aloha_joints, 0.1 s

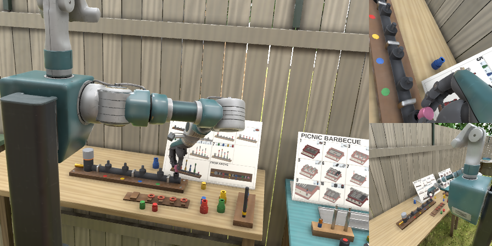R joints 80 66 -107 97 96 -29 -22, 527 -245 101, 0 0 -100, 70 71 0, 14, tips 16 31 125, 24 59 126, 7 61 126, -10 43 56, -22 42 51. Torso joints 818. Base. Camera -869 -568 745, 93 20 -30, 22 -97 5
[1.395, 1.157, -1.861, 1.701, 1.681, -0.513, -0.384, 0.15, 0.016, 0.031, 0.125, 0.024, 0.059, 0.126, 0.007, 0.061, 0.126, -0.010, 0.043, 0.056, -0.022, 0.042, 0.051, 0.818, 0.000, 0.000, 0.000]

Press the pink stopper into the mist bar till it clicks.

[1.392, 1.156, -1.861, 1.699, 1.681, -0.509, -0.386, 0.00, 0.016, 0.041, 0.122, 0.023, 0.056, 0.125, 0.006, 0.053, 0.123, -0.010, 0.043, 0.056, -0.021, 0.042, 0.051, 0.818, 0.000, 0.000, 0.000]
